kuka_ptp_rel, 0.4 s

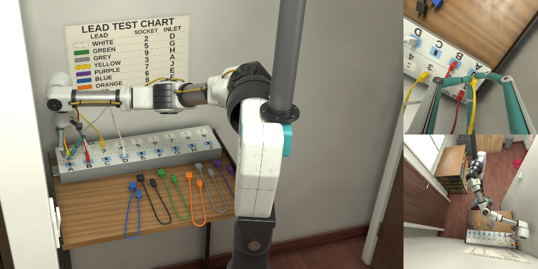R joints 49 42 -41 59 50 -90 -16, 627 -537 917, 0 -10 -100, 94 35 -4, 10, tips 0 -2 197, 14 7 198, -14 7 198. Torso joints 519. Base. Camera 118 1087 2116, 2 -83 -56, -100 -5 3

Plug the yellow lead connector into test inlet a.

PTP_REL {A1 -5.96, A2 3.02, A3 2.75, A4 8.00, A5 -1.49, A6 4.00, A7 5.88}
GRIP(0.0)
